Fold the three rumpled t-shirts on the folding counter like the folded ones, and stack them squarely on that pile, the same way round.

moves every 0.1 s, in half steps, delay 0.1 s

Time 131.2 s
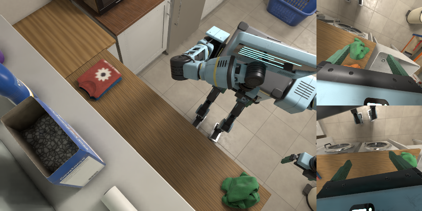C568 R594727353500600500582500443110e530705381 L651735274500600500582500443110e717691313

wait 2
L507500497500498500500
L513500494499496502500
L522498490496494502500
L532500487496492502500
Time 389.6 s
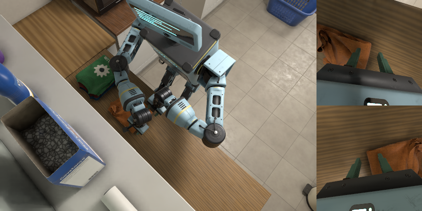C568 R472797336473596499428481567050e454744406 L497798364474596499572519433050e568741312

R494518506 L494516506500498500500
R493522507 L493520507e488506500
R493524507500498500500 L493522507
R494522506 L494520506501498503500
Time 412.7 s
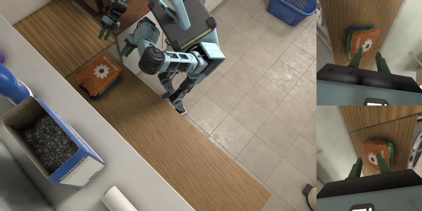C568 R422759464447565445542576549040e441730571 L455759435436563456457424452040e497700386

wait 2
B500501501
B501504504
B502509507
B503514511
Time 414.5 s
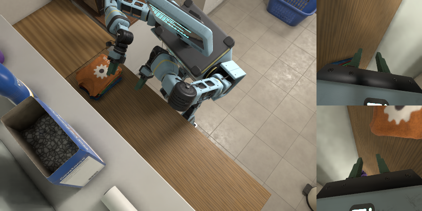C568 R441759400461565434531576557040e435730508 L479759379447563443469424443040e531700340

B506535529
B505532527
B505530525
B505527523
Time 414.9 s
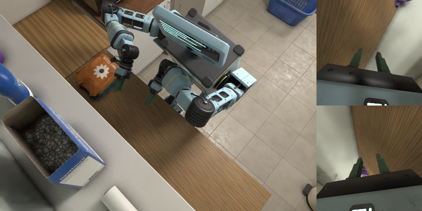C568 R452759375467565431525576560040e437730483 L492759357453563439474424441040e547700324

B504523520
B503519516
B503514512
B502510509
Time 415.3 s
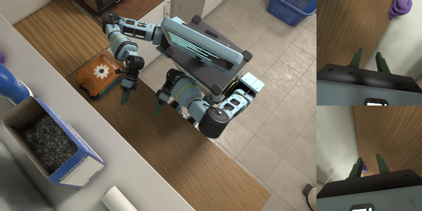C568 R461759359471565429522576561040e440730466 L502759344456563436478424439040e560700314

B501506505
hold
L499500502
hold
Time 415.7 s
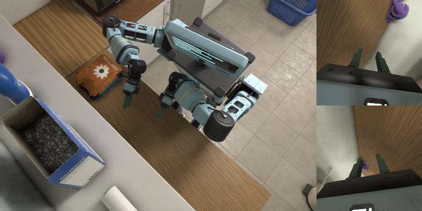C568 R464759355472565429521576561040e441730461 L505759340457563435479424439040e563700312

hold
hold
hold
hold
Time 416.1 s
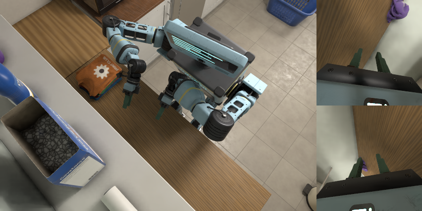C568 R464759355472565429521576561040e441730461 L505759341457563435479424439040e563700312

hold
R503492495500494504500 L501494484502496504504
R508484491498488511504 L502488466506492506500
R513474487497482517500 L505484447510486511500
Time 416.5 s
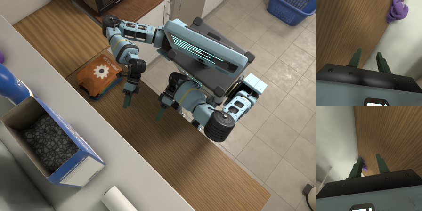C568 R464758355473564428517577561041e441730461 L505758339458563435482424438044e564700311

R518466483496478521500 L504480432512482515503
R521462482497476524500 L506482426512482515500
R522464480497474524500 L504484425512482515503
R522464480495474523500 L502486426514482516500
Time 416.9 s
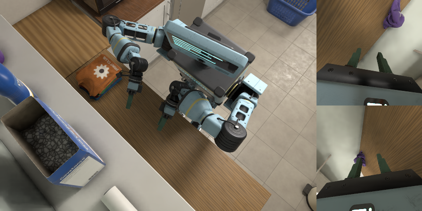C568 R468751351476558422494579560044e441728460 L507755324459565436497428430050e574702302

R520464479495474523500 L502488426514480516503e552512466
R522464480495474523500 L500490427512480515500
R522466483497474524500e503482495 L499492429511482516503
R523464481497474524500 L496492427511482516500
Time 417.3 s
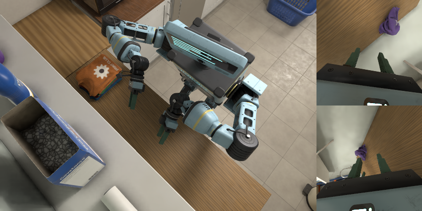C568 R473743347482551416469578554044e441726458 L507752308461566436516436424056e585705294

R524466480495474523500 L497496425512482515503
R524470480495474523500 L496500427514482516500
R523468481495474523505 L495498429514480516500
R524468480494476525500 L495500429512480515500
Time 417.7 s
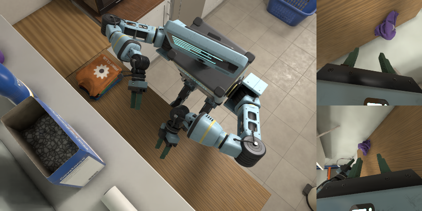C568 R478736343490546412446572543044e442722456 L506752292462568437533447422059e593710289

R524470480491476525500 L493502428511480516505
R524470480490478524500 L492506426511480516500e518518490
R524468480490478524500e502486489 L492508426512480515503
R526468481490478524500 L492510429512480515500e508520491
